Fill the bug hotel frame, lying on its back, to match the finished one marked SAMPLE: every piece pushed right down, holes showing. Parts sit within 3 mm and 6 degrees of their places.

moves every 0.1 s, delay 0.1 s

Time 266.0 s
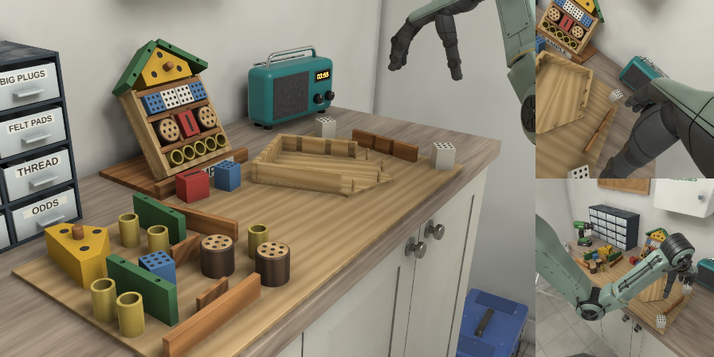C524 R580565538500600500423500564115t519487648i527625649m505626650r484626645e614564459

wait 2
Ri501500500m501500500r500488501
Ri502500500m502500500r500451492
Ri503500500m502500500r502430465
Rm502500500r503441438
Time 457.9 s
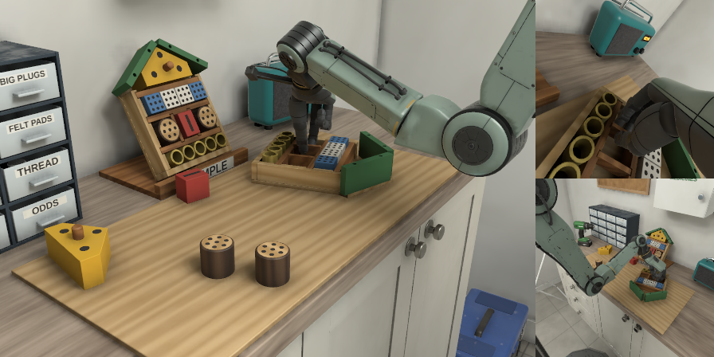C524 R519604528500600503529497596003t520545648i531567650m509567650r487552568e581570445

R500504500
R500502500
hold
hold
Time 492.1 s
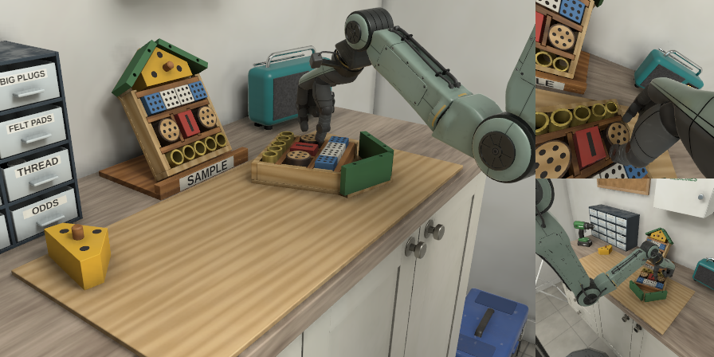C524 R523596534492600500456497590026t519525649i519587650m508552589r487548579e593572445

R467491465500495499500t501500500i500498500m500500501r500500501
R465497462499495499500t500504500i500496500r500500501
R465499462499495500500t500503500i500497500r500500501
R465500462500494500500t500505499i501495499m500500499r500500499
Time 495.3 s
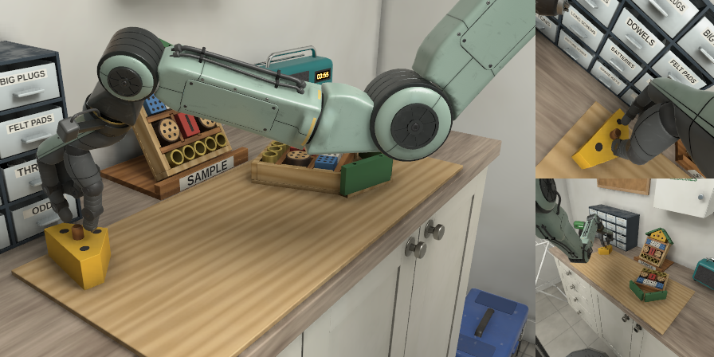C524 R433596428500600500415500552016t519531648i520581650m508552589r486548579e545554421

R500508499
R500502500
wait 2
Rt500504500i500496500
Rt500505500i501494500
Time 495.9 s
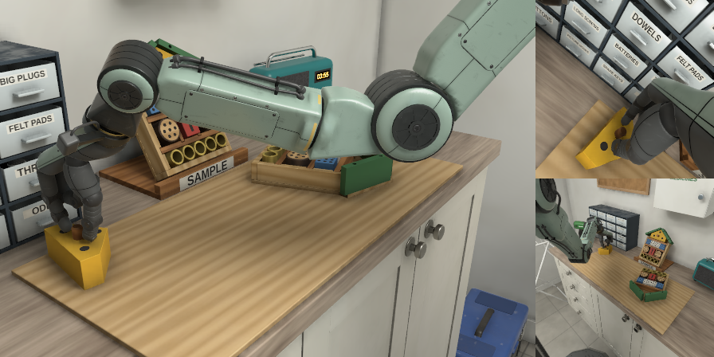C524 R433599427500600500415500552016t519531648i520581650m508552589r486548579e546554421

Rt500505500i501494500
Rt500504500i501494500
Rt500503500i500494500
Rt500503500i501494500
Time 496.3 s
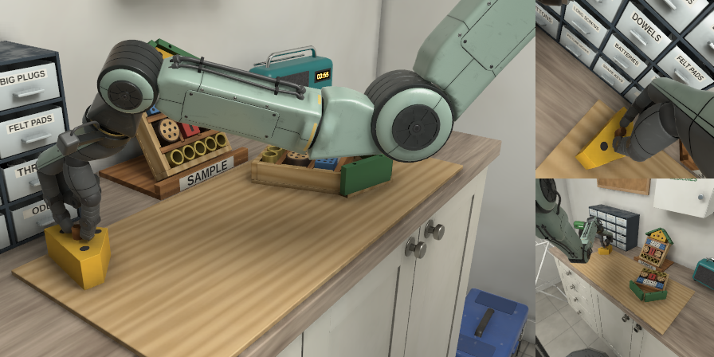C524 R433599427500600500415500552007t520537649i521574650m508552589r486548579e546554421

Rt500504500i501494500
Rt500504500i500499499
R501495500t500504499i500493498
R501485501t501510497i502488496m500500497r500500497
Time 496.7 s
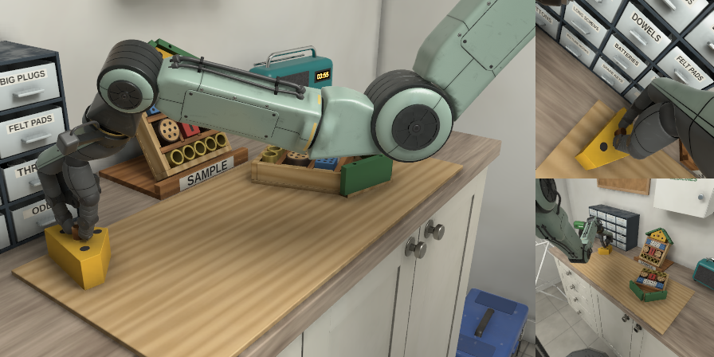C524 R433598427500600500415500552003t520539649i522571651m508552589r486548579e546554421

R505473504t501514495i503483494m500500496r500500496
R512462509500502500500
R523462516500504500500t501516495i502484494m500500496r500500497
R532469522500506500500t502516495i502485495m500500496r500500497
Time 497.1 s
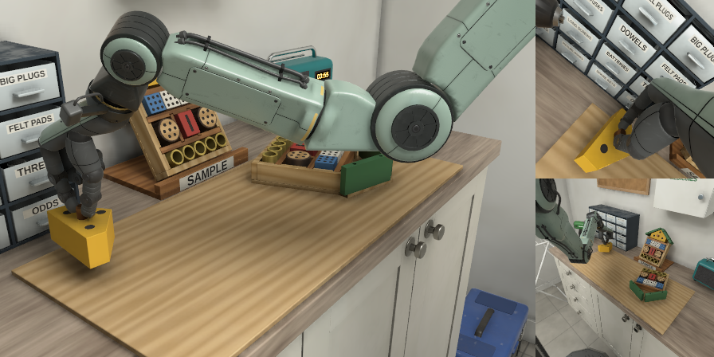C524 R435588429500600500416500554002t519540648i522568650m508552586r486548576e546555422

R539478527500508499500m500500496r500500497
R541485530500510499500m500500496r500501497
R542491530500511499500m500500496r500501497
R543496530500511498500
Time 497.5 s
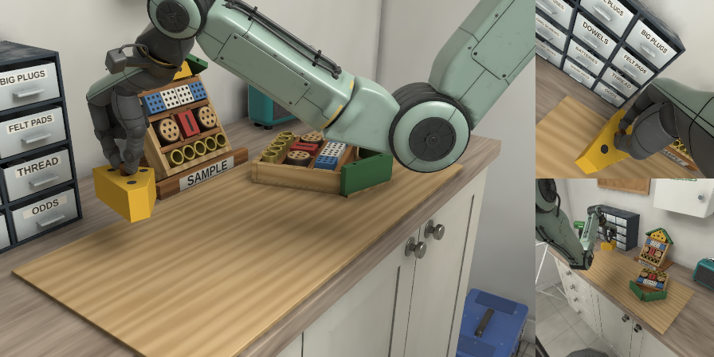C524 R451577441499600500422499563002t519540648i522569650m508552581r486549572e554560425

R544498531500511498500m500501497r500501497
R544499531500512499500
R544500531500513499500
R544501531501513499500m500501499r500502499
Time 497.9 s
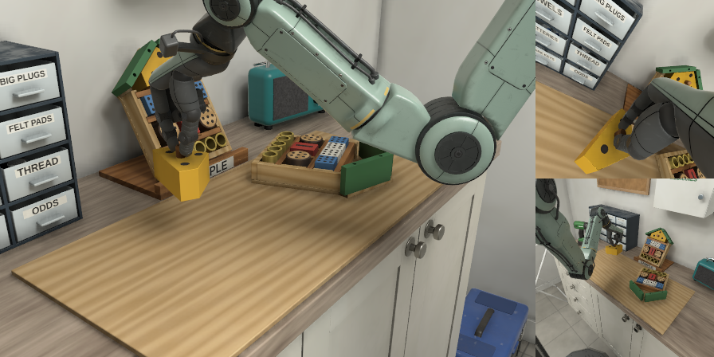C524 R469576455499600499434500575002t519540648i522569650m508553577r486550569e565566429

R544501531501513499500
R544500531500513498500
R543500531500514498500
R543500531500514499500
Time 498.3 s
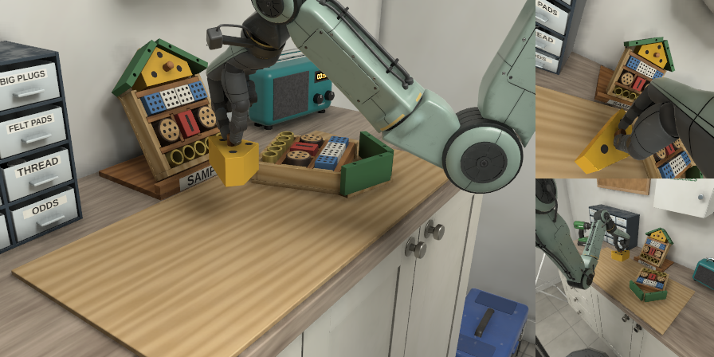C524 R488576469499600500450500587003t519540648i522569650m508554576r486552568e575570432

R544500531500513499500
R544500531501513499500
R544500531501513499500
R544500531500512499500
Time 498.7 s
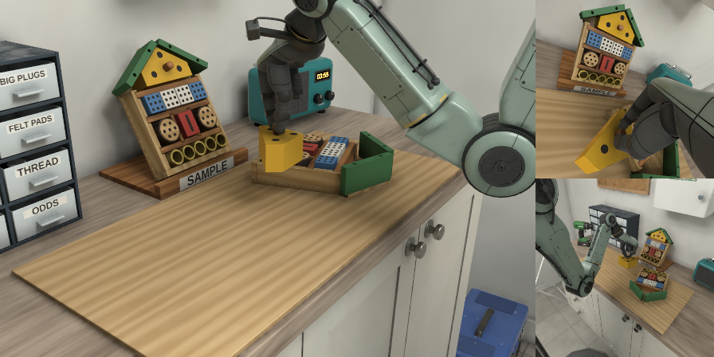C524 R509576485499600500471500596003t519540648i522569650m508554576r486552568e586573434

R544500531500512499500
R544501531501512499500t504516496
R544500530501511499500
R544500530501510499500
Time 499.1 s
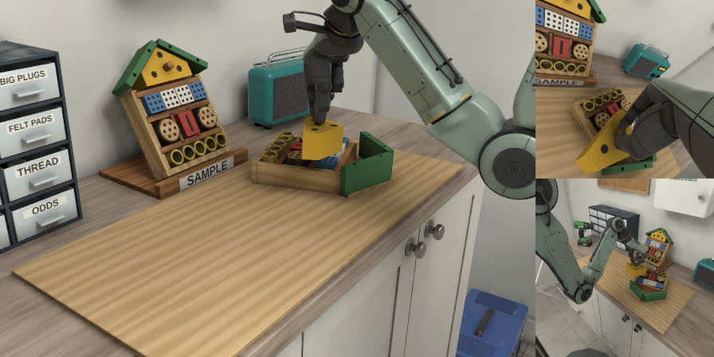C524 R526576497499600499486501599003t519540648i522569650m508554576r486552568e592573435

R540502528501509499500
R534506525501508499500
R526510519501506499500
R515513511
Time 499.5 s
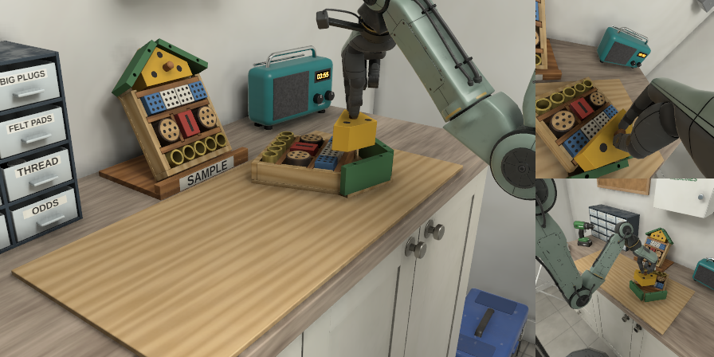C524 R544578511499600499501501600003t520540649i522569650m508554576r486552568e598574435

R507511505500501499500
R503505501
hold
hold
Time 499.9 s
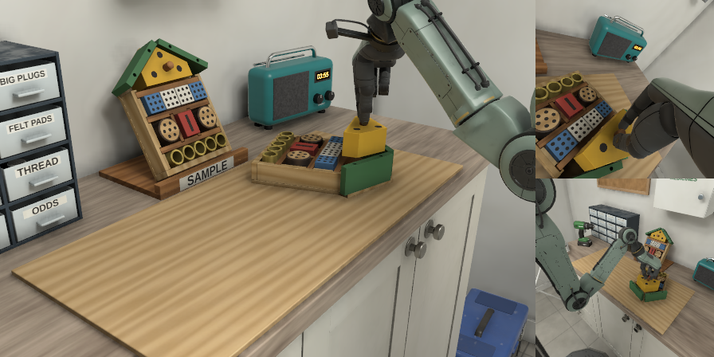C524 R547581513500600499502501600003t520540649i522569650m508554576r486552568e599574434

R500499500501500499500
R499499500503500498500
R498499500504499497500
R499501500503499498500
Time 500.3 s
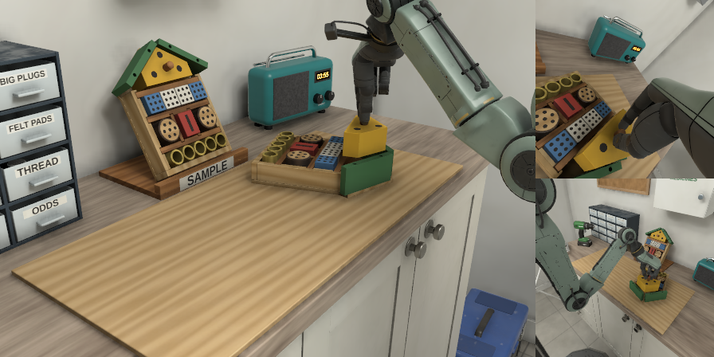C524 R547581513502600502502498600003t520540649i522569650m508554576r486552568e600575433

R500504500
R500506500
R500506500
R501505500
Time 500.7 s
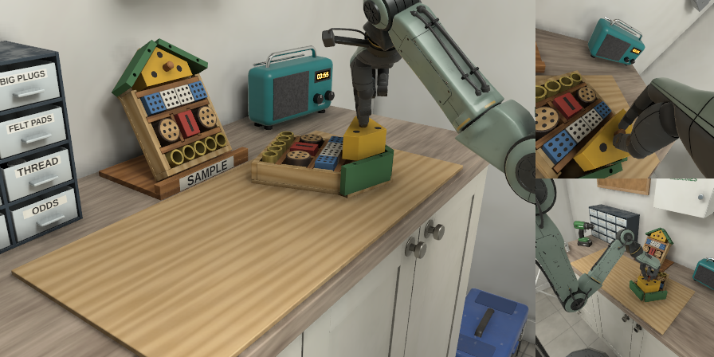C524 R546583514503600504501496600003t520540649i522569650m508554576r486552568e601575431

R502505499t502516495
R502505499
R501505499
R500505500
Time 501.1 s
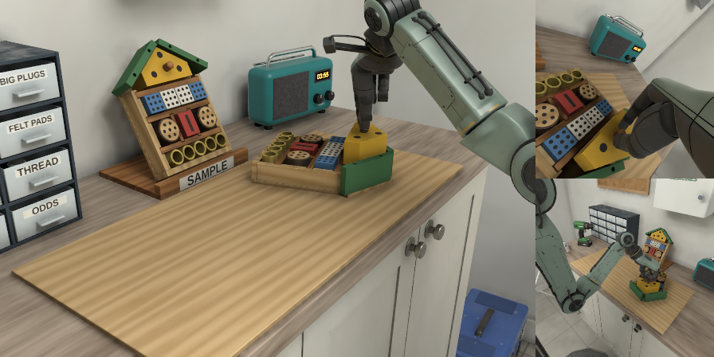C524 R547586513503600504501496600003t520540649i522569650m508554576r486552568e602575430

R500505500
R500505500
R500505500
R500505500
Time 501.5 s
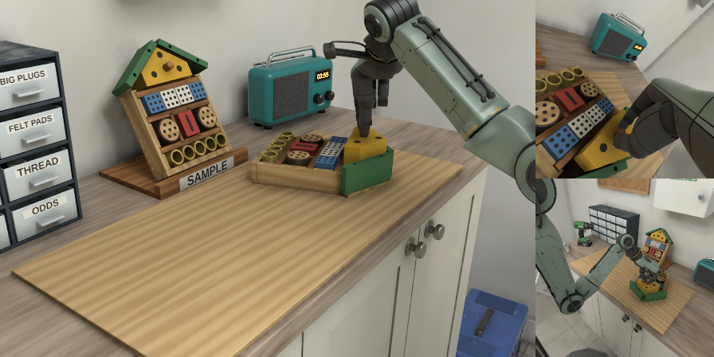C524 R547588513503600504501496600003t520540649i522569650m508554576r486552568e603575429

R500505500
R500505500
R500505500
R500505500
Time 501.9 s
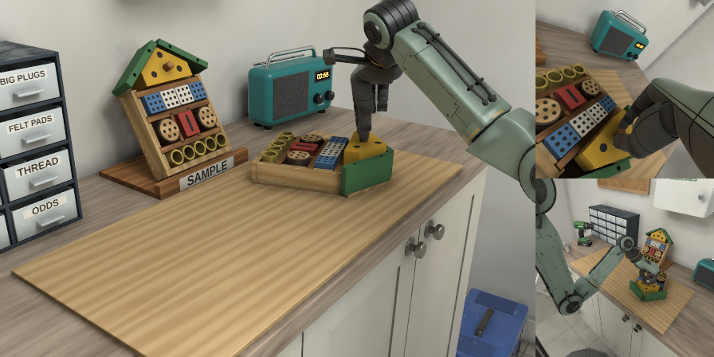C524 R547591513503600504501496600003t520540649i522569650m508554576r486552568e604575428

R500505499
R500505499
R500505500
R500505500
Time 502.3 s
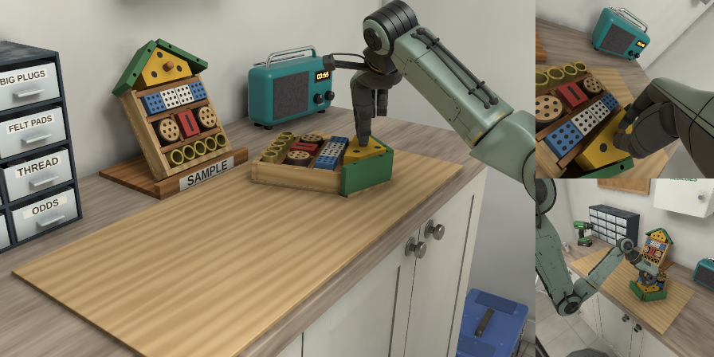C524 R547593513503600504501496600003t520540649i522569650m508554576r486552568e605575427

R500505500
R500505500
R500505500
hold
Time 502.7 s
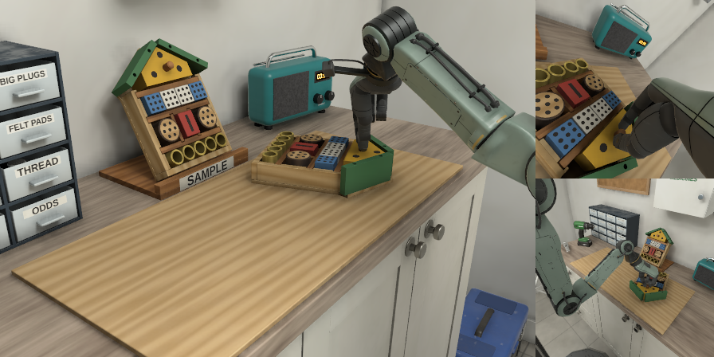C524 R547596513503600504501496600003t520540649i522569650m508554576r486552568e606575427

hold
Rt501511497i502489497
Rt500503499i500497499
Rt500499500i500501500
hold
Rt500499500
Ri500501500
Rt500497500i499503500
Rt500493500i499508499m500500502r500498504
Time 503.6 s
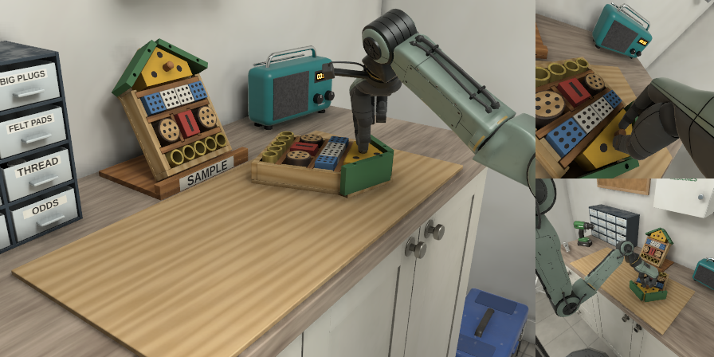C524 R547596513503600504501496600006t520538649i521571651m508554576r486552568e606575427

Rt500495500m500498508r500497507
Rt500498500i500504500m500499505r500497508
R500498500t500501500i500501500m500499508r500499507
R500490500t500498500i499503500m500501505r500500505
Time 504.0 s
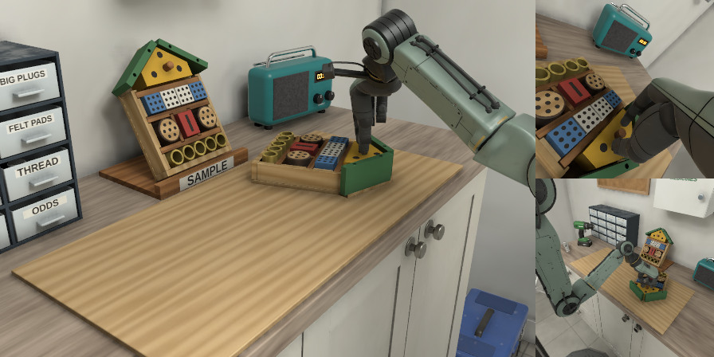C524 R547596513503600504501496600014t520533649i521578650m508553582r486549574e606575426

R500479500t500494500i499507500r500500503
R499467501t500490500i499510500m499500503
R497458503t500489500i499511500
R493454506499500500500t500489500i500511500
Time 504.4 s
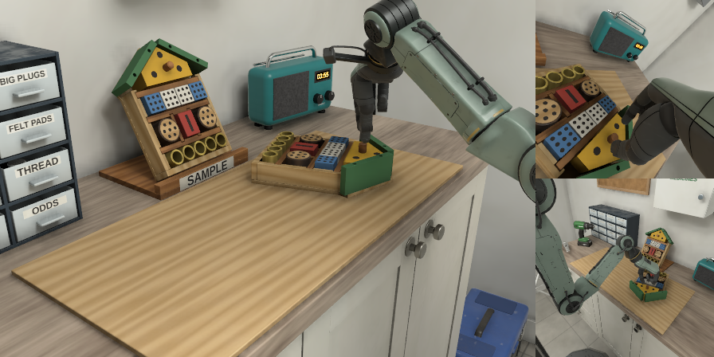C524 R547587513503600504501496600023t520527649i520585650m508553587r487549579e603575430

R488456510i500507500m500500501
R481469518498500501500
R476484523497500502500
R478495521m500500501
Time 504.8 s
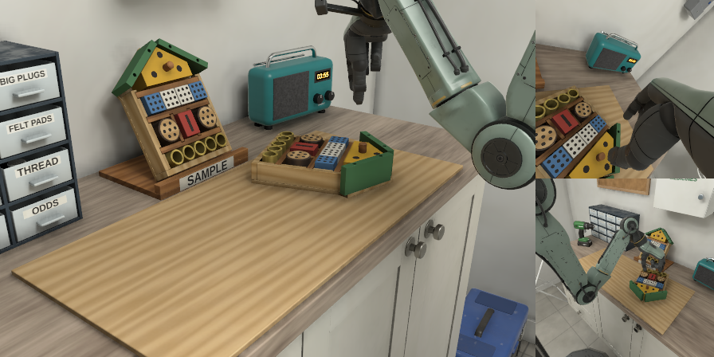C524 R540569519501600502501498600038t519517649i520595650m508553589r487548579e586571446

R483500515499500501500
R491501507499500501500
hold
R501500500
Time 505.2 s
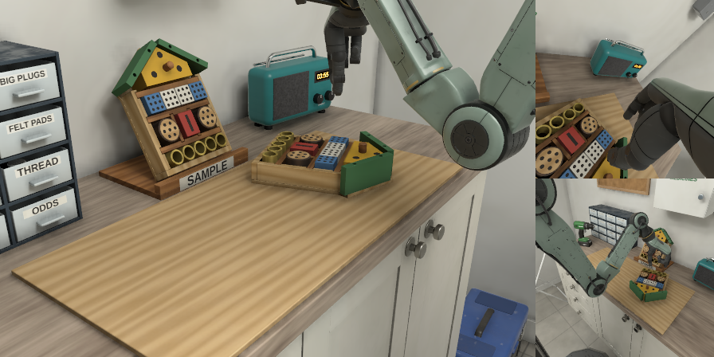C524 R533568524501600500501500600039t520516649i520595650m508553590r487548579e583569450

hold
hold
hold
hold
